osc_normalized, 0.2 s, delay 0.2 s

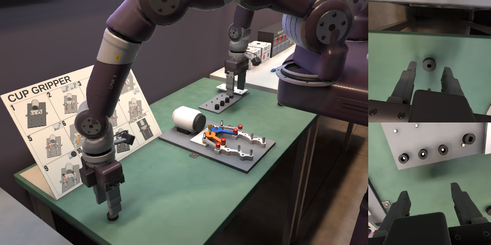R 432 -184 91, 0 2 -100, -3 -100 -2, 70. L 375 514 55, 0 0 -100, 99 -14 0, 44. Base. Camera -127 858 571, 54 -69 -47, -79 -61 -2

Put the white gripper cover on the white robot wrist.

[0.103, -0.260, 0.000, 0.000, 0.000, 0.000, -0.48, 0.000, 0.000, 0.000, 0.000, 0.000, 0.000, 0.05, 0.000, 0.000, 0.000]
